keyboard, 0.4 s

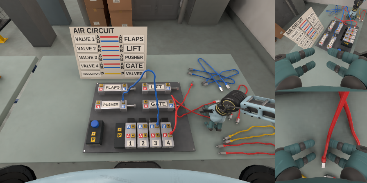R 373 663 242, -1 100 0, 9 0 100, 25, tips 19 -21 109, 19 21 109, -19 21 109, -19 -21 109. L -381 237 260, 60 66 45, 50 13 -86, 26, tips 19 21 109, 19 -21 109, -19 -21 109, -19 21 109. Base. Head 0 57. Camera 1478, 0 84 54, 100 0 0

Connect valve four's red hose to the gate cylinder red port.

R> d7 r1 w5 e3 x1
